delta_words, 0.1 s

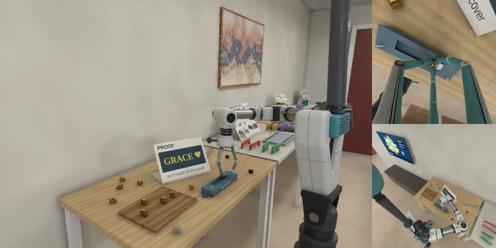R 191 498 1134, -2 100 -2, 63 3 77, 18, tips 0 -14 198, 15 6 199, -15 5 199. Base. Camera 544, 0 21 98, 100 0 0

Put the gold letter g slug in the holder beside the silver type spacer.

R left 1 up 4 tipaway 0 open 4t500499500i502501500m498502500 B500500500
